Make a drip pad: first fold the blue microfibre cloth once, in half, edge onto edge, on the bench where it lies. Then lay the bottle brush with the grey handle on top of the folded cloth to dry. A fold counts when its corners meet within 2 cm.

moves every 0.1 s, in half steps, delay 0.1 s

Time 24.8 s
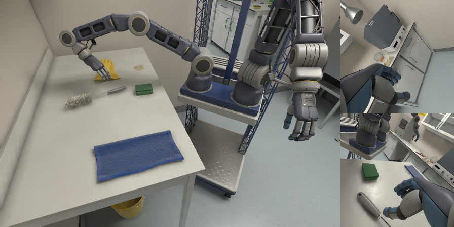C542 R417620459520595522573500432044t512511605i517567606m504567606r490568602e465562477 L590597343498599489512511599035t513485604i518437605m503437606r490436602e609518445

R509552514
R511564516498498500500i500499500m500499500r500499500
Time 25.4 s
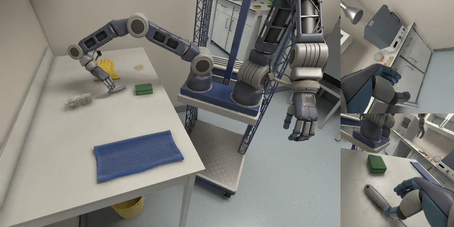C542 R420638462520596522575499433042t512512605i517567606m504567606r490567602e463565479 L590597343498599489512511599035t513485604i518437605m503437606r490436602e609518445

R508534510t500506499i500496499m500498499e496508497
R508530510t500499500i501500500m499500500
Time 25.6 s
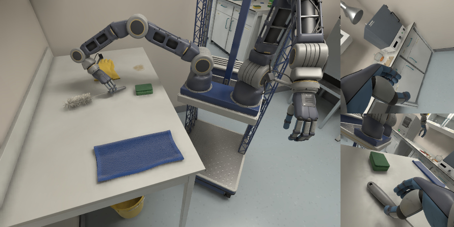C542 R421643463520596522575500434037t513515604i517564605m504565605r490566602e463566480 L590597343498599489512511599035t513485604i518437605m503437606r490436602e609518445

R507518505t500499500m500499500
Ri500501500
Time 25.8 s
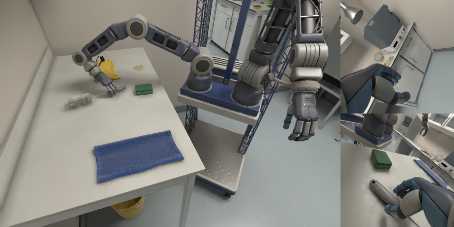C542 R421646464520596522575500434034t513517604i517563605m503564605r490565602e462567479 L590597343499599489512511599035t513485604i518437605m503437606r490436602e610518445

hold
Rt500504500i500496500m500495500r500495500
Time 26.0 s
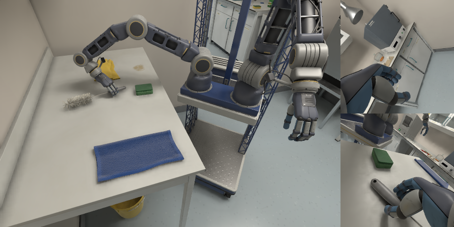C542 R422647465520596522575500433036t513515604i518564605m503564605r490565602e462567479 L590597343498599489512511599035t513485604i518437605m503437606r490436602e610518445

Rt500505500
Ri500496500m500495500r500495500
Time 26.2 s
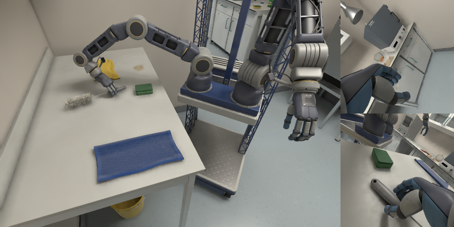C542 R422647465520596522575500434033t513517604i518562605m503562605r490563602e462567479 L590597343498599489512511599035t513485604i518437605m503437606r490436602e610518445

Rt500504500i500496500m500495500r500495500
Rt500503500i500496500m500495500r500495500
